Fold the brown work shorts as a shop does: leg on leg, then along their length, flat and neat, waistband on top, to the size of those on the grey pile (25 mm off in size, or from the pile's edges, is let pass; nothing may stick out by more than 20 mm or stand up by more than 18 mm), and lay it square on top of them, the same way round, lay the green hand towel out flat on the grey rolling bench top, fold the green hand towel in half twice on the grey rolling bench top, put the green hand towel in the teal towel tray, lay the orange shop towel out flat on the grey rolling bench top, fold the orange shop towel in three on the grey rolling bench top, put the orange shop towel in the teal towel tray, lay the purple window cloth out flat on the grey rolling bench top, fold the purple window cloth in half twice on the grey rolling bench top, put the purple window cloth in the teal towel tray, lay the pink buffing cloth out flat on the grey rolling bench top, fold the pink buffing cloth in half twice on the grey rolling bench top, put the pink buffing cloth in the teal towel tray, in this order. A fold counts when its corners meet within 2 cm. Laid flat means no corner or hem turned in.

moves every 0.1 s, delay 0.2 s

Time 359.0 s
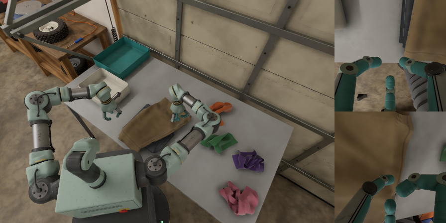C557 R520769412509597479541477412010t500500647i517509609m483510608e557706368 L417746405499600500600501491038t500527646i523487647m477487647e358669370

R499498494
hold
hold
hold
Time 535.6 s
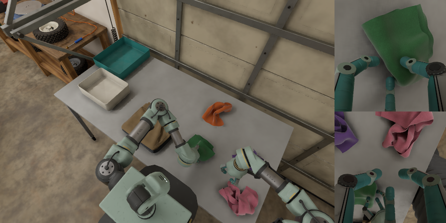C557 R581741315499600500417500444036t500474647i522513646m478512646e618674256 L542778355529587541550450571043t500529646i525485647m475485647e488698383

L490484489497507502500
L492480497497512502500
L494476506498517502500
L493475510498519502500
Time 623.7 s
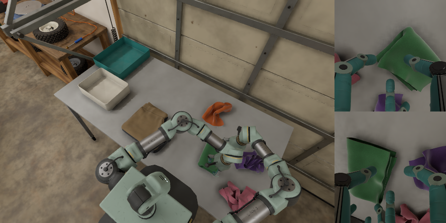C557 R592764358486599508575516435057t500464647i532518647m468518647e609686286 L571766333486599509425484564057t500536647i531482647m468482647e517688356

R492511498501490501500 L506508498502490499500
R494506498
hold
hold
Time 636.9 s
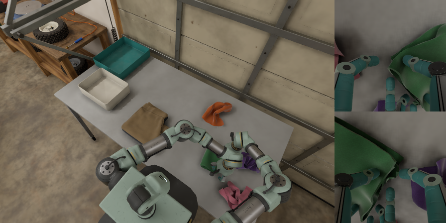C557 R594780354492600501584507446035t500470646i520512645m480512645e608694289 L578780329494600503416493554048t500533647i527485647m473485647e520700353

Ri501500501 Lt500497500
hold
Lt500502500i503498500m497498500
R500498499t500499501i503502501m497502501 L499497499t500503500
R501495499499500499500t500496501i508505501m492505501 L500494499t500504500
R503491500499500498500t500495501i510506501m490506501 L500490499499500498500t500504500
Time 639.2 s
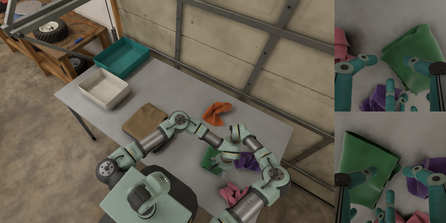C557 R593769359500600500584500445053t500465647i530517646m470517646e604685294 L577768332500600500416500554053t500534647i530483647m470483647e514693361

R507500503511500505500 L492500507t500495500i496503500m505503500
R508500504513500507500 L491501508t500495500i498501500m505503500
R507502504515500507500 L491502508500499500500t500497499i494503498m505503498
R506503504516500508500 L491504507t500498500i499500500m502501500
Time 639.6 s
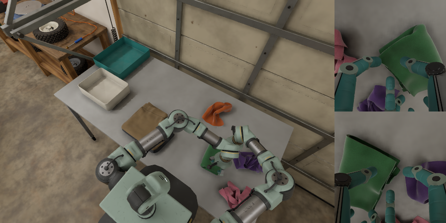C557 R595769360495599510584510446053t500465647i530517646m470517646e609689287 L575768335500600500416500554038t500527647i523487647m476486647e512693364

R506504502516500507500 L492505506
R505504500515500507500 L493506505i501499501
R503505499514500506500 L494507505500499500500
R501507500510500504500 L495510504
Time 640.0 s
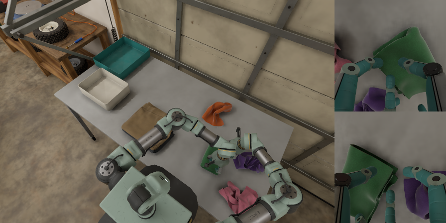C557 R597770362485595529582528450053t500465647i529517646m470517646e615696276 L572770337500600500415500553033t500525647i521488646m479488647e510694366

R499510500 L495513504
R498510501 L496514504
R498510500 L497514504
R498507500 L497511502
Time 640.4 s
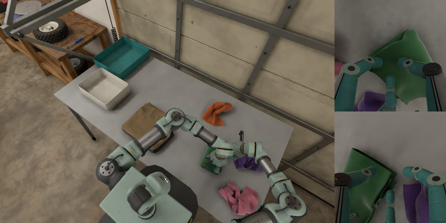C557 R598774363481590539580537453053t500465647i530517646m470517646e617701272 L571775339500600500415500553033t500524647i521488647m479488647e509697367

R498505500 L498508500
R498502500
L498501500
hold
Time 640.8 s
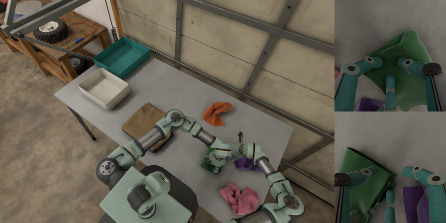C557 R598777363481590539580537453053t500465647i530517646m470517646e616702273 L570779340500600500415500553033t500524647i521488647m479488647e509699367

L498500500
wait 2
R498499499
R498500500
R498501501
R499502502 Lt500501500
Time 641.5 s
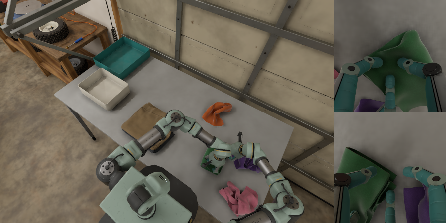C557 R598777363481590539580537453053t500465647i530517646m470517646e616702273 L570779340500600500415500553033t500524646i521488647m479488647e508699367

R499501503 Lm500501499
R500499504
R501498505
R502498506 Li500500499
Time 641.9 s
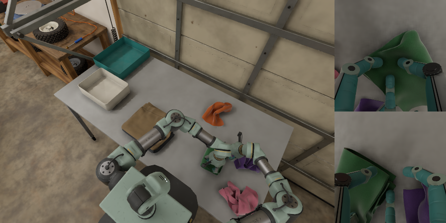C557 R598778364481590539580537453053t500465647i530517646m470517646e616703274 L570779340500600500415500553033t500524646i521488647m479488646e508699367

R502498505 Lt500501501
R502498505 Lm500500501
R501498503
R500498503 Li500500501
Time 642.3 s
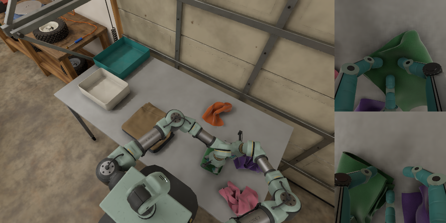C557 R599778366481590539580537453053t500465647i530517646m470517646e615703276 L570779340500600500415500553033t500524647i521488646m479488646e508699367

hold
hold
hold
R499496499t500504500i497498500m503498500
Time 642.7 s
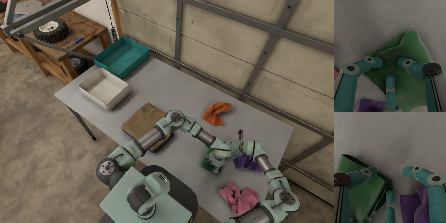C557 R600778367481590539580537453053t500465647i530517646m470517646e615704276 L570779340500600500415500553033t500524647i521488647m479488647e509699367

R500491499t500508500i494497500m506496500
R500485499t500504499i496498499m505497499
R500481499499500500500t500502500i499499500m502499500
R498482499496499499500t500504500i497498500m504498500 Li500499500
R495485500492499497500t500504501
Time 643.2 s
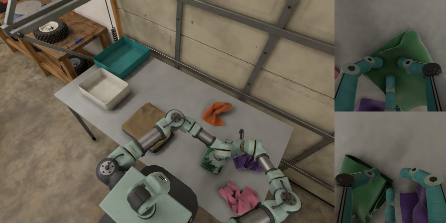C557 R600774367481590539580537453042t500470646i525515646m475514646e615701276 L570779340500600500415500553032t500524647i521488647m479488647e509699367

R489489500487499495500t500504500
R484492499485499494500t500501500i499500500m501499500 Lt500501500
R479495497484499494500t500504498i495497498m505497498
R477498496484499494500t500501500i498499500m501499500
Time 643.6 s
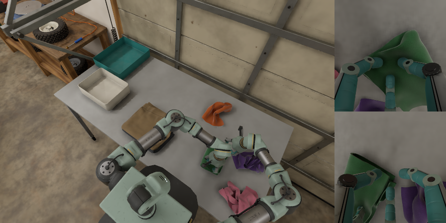C557 R598770366484594529582529451036t500475647i523513646m478513646e613697280 L570779340500600500415500553033t500524647i521488646m479488647e508699367

R477498496486499494500t500502499i498499499m503499499
R479499496488499495500t500505499i495497499m505497498
R483499496492499496500t500499501i501500501m499501501
R487500497494500498500t500501500i499499500m501499500 Lt500502500
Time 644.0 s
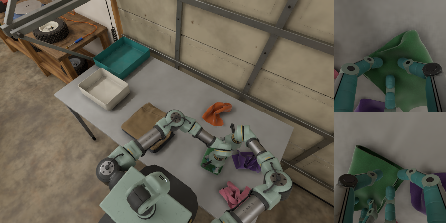C557 R591770365491599511584513448030t500477646i520512645m481511646e607691291 L570779340500600500415500553033t500524646i521488646m479488647e509699367

R493499498497500499500t500497501i503502502m496502502
hold
hold
Lt500501501
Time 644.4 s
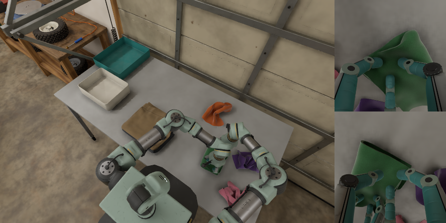C557 R587770364494600504585507447031t500476646i521512647m480512646e603689295 L570779340500600500415500553033t500525646i521488646m479488647e509699367

Li501500501
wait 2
R497500500499500499500
R496502500499500498500
R494505500498500497500
R494507499498500497500
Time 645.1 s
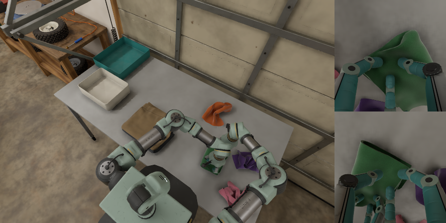C557 R587770364494600503585507447032t500476646i521512647m479512647e603689296 L570779340500600500415500553033t500524647i521488647m479488647e509699367

R494510499498500496500
R494511499498500496500 Li500499500
R494512499
R496510499499500498500
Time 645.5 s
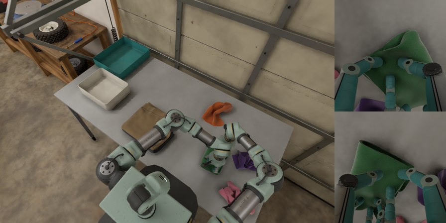C557 R586773364498600501585502447032t500476646i521512647m479512647e601689298 L570779340500600500415500553033t500524647i521488647m479488647e509699367

R497509499
R498506499 Lt500501501
R498503499
hold
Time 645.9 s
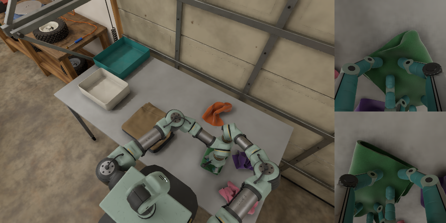C557 R585778363500600500585499447032t500476646i521512647m479512647e600692300 L570779340500600500415500553033t500524647i521488647m479488647e509699367

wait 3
R498500499t500499501 Lt500501500i501500500
hold
Ri500500499
R499500500t500499500
Rm499500500 Li500499500
hold
hold
L498500500
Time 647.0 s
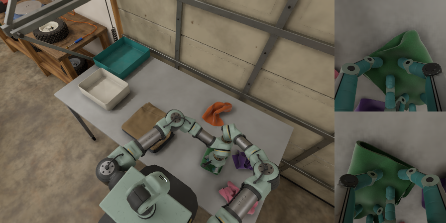C557 R585778363500600500585499447033t500476647i521512646m479512646e600692300 L570779340500600500415500553033t500524647i521488646m479488647e509699367

R497500501500502500500i500500501 L495500502500502500500
R494500503500504500500 L491500505500504500500
R491500506500506500500 L486500510500507500500
R489500509500509500500 L482500514500509500500t500502500i501500500
R489500510500512500500i500499500 L479500518500512500500
R490500509500514500500 L479500519500515500500i501501500m500500499
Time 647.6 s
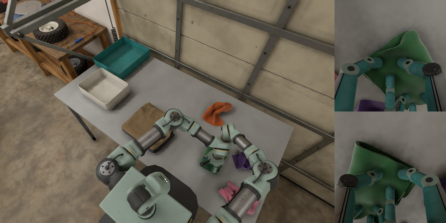C557 R583778365500600500582500443033t500476646i521512647m479512646e598693302 L568779342500600500418500557033t500524647i521487646m479488647e505699371

R493500508500516500500 L480500519500516500500
R495500507501517500500 L482500519500517501500m499500500
R496500506501518500500m499500501 L484500519500517501500t500501500m500501500
R496500505501518500500 L485500518500518500500t500497499i495503498m504503499
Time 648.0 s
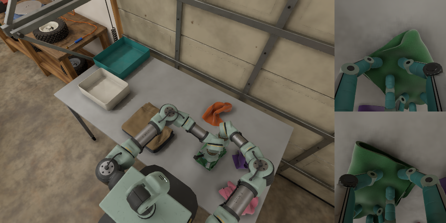C557 R580779368500600499571499429032t500476646i521512647m479512646e596694305 L561779348501600500430501571033t500525646i521488646m479488646e499697376

R497500505500517500500 L487500519500518500500t500493498i491505497m509505497
R498500505500517500500i501500500 L488500519501518500500t500492498i490506496m510506496
R499500504500517500500 L490500519501517500500
R500500504500518500500 L491500519500517500500t500498500i497502499m504502499
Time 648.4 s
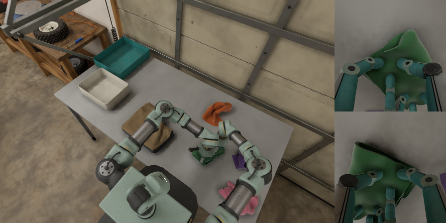C557 R579779370500600500556500417032t500476646i521512647m479512647e595694306 L557779354501600500445501583027t500521645i518490645m482489645e495696379

R500500503500518500500i501501501m501499500 L492500519500517500500t500501501i500500501m501500501
R500500503500518500500 L493500518500517500500i502499502m500499501
R500500502500517499500 L494500518500517500500t500502501i502499502m499499501
R501500502500517499500m501499499 L496500518500517500500
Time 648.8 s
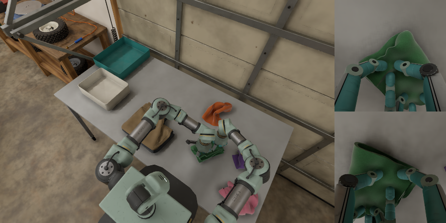C557 R579779372499600500534500406033t500476646i521512647m478512647e594695307 L553779362501600500467500594017t500517645i513492644m485492645e490694382

R501500502500518499500t500498501 L497500518500517500500t500502501i502499501
R501501502501518500500i501501500 L498500518500517500500i502499501m499500501
R501500501501518500500 L498500519500517500500
R501500501500518500500 L499500518501518500500t500502501i502499501
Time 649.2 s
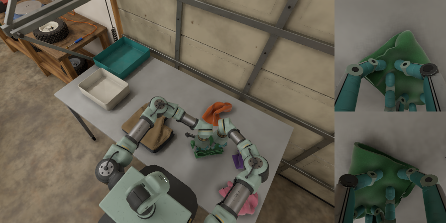C557 R579779373500600499513500401033t500476647i521512647m479512647e593696308 L552779369501600500488500599019t500518645i514491645m484491645e488694383

R501500500500518500500 L500500518501518500500
R500501500500517500500 L501500517501517500500
R500500500500517499500 L502500518500517500500i502500501
R500500500500518499500t500499500i501502500 L502500517500517500500
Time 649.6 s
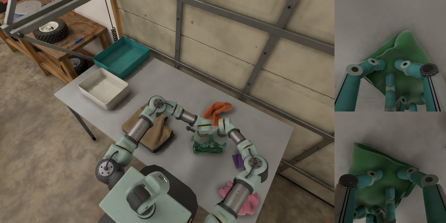C557 R580779373499600500491500400033t500475647i521511647m479512646e593697308 L552779375501600500510500599021t500518645i515490645m484491646e487693384

R500500500500518500500 L503500517500517500500
R500500500500518500500 L503500516500517500500
R500500499500518500500i500502501m500500501 L504501516501517500500
R499500499500517500500 L505501515501517500500
